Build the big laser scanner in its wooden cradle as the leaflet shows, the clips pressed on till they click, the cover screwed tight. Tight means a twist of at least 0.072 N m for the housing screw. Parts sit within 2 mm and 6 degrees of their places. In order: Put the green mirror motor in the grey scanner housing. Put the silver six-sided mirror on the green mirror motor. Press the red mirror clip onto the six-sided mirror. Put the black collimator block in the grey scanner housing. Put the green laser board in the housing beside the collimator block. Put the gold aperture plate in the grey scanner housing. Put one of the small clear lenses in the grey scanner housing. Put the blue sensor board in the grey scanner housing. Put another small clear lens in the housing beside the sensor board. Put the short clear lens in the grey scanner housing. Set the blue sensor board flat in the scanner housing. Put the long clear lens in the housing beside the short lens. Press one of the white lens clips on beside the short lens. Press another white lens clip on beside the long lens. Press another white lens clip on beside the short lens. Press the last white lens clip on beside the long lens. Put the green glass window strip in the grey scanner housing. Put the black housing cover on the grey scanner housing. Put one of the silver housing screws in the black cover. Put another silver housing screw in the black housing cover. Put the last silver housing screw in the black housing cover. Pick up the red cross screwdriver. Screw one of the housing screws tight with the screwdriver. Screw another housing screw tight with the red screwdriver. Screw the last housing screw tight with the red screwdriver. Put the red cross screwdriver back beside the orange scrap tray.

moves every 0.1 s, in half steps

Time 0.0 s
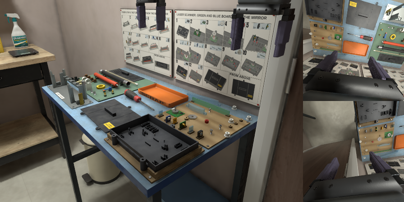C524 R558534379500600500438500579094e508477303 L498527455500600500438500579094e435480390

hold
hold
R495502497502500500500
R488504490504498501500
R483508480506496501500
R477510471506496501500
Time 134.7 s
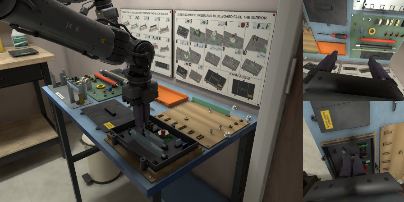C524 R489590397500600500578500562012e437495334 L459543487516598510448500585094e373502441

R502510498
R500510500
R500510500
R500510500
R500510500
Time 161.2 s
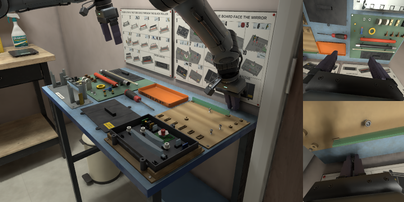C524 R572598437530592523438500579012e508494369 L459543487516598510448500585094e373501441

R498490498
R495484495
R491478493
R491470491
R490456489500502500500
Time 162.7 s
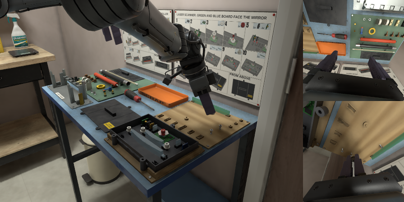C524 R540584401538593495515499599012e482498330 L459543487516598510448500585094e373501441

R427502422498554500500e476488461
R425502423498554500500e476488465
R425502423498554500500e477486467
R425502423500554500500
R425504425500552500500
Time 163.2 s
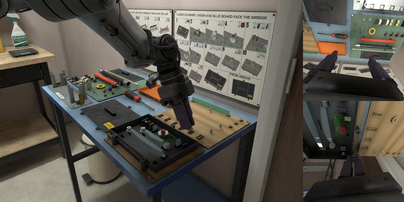C524 R519584380530593477562500579012e474494320 L459543487516598510448500585094e373501441

R428510428498542500500
R437516435498530500500
R454516453498516500500
R471514470
R488508488
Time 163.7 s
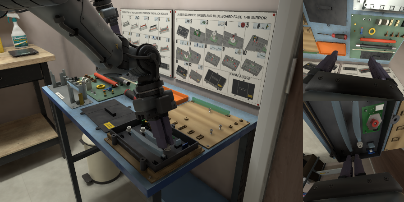C524 R504588365523592470579500562012e464491315 L459543487516598510448500585094e373501441

hold
hold
R500502500
R500504500
R500508500
R500510502
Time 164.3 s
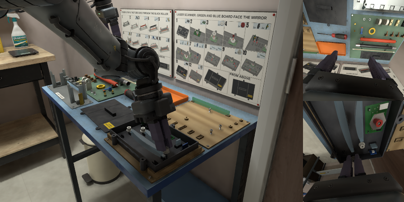C524 R504589364523592470579501562012e463491315 L459543487516598510448500585094e373501441

R500510502500500498500
R502510500
R502510498
R500510500
R498510500
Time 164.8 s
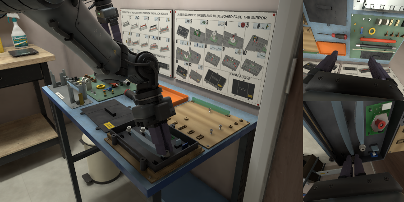C524 R504592365524592470579500562012e462492317 L459543487516598510448500585094e373501441

R500510500
R500510500e502502502
R500510500
R500510500
hold
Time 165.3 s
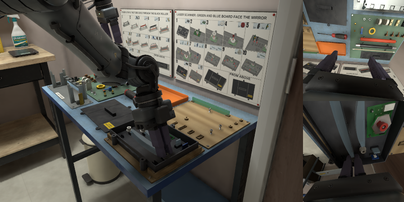C524 R504594365524592469579500562012e462493317 L459543487516598510448500585094e373501441

R500500500
hold
hold
hold
hold
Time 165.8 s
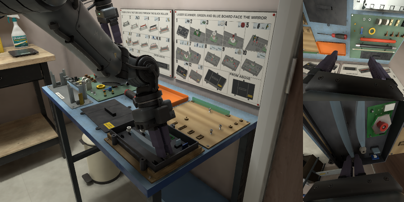C524 R504594365524592469579500562011e462493317 L459543487516598510448500585094e373502441

hold
R500500500500500500514
R500500500500500500506
hold
hold
hold
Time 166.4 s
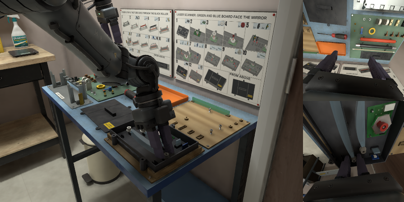C524 R504594365524592469579500562026e462493317 L459543487516598510448500585094e373501441

hold
hold
R500494500
R500488500
R500480500
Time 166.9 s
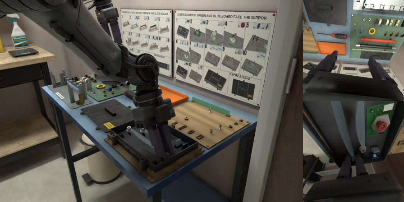C524 R504593365524592470579500562017e463492317 L459543487516598510448500585094e373501441

R500474502
R508466513502500502500
R519462529505500503500
R533476556507500505500
R545494580509500507500
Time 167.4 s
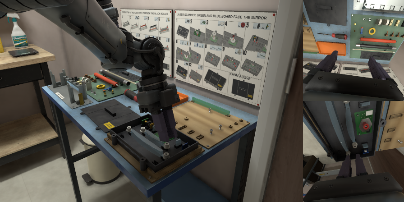C524 R508585371522594473578500562017e466493317 L459543486516598510448500585094e373501441

R549502592509500509500
R551502593509500509500
R551502591511500508500
R551502591511500508500
R548502590511500508500
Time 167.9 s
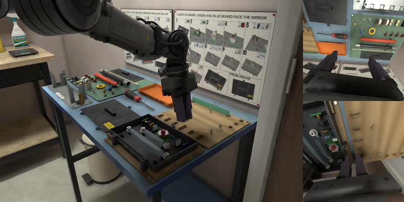C524 R522585396514597482579500562017e465502339 L459543487516598510448500585094e372501441

R551502591511500508500
R551502591511500508500
R551502591511500508500
R551502591511500506500
R551502591511500506500
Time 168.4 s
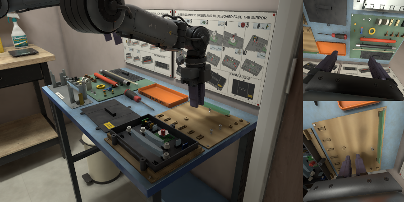C524 R536586422506599492579500562017e472505366 L459543487516598510448500585094e372501441

R548502588511500506500
R545500580511500506500
R534500561507500507500
R523500541505500503500
R511500519
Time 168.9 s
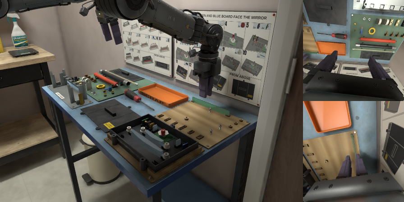C524 R546586441500600500579500562017e483500386 L459543487516598510448500585094e372501441

R503500504502500500500
hold
hold
hold
R500500500e507502491
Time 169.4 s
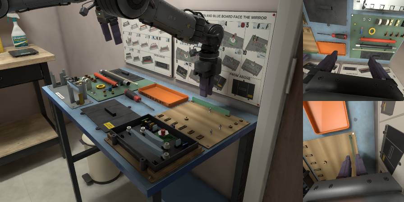C524 R547586441500600501579500562017e483500386 L459543487516598510448500585094e373501441

R502500502e512502484
R502500500e513502482
R500500500e511502482
R498502498e508502487
hold
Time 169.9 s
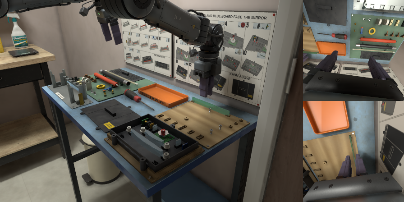C524 R547587441500600500579500562017e486500382 L459543487516598510448500585094e373501441

hold
R502500498500500500495
R503504495
R507510491
R514518484500500500505
